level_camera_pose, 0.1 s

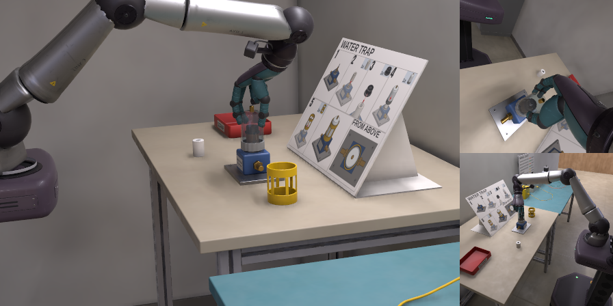R 35 368 1627, 0 100 0, -70 0 71, 41, tips 16 19 124, 24 75 125, 6 76 125, -10 43 56, -22 42 51. Base. Camera 494, -1 26 96, 100 3 0
R509592657500600500430500571041t500500500i500500500m500500500r500500500l500500500 B500500500

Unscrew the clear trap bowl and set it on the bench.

R509592657500600500419500559027t500536487i498480495m500480493l501499501
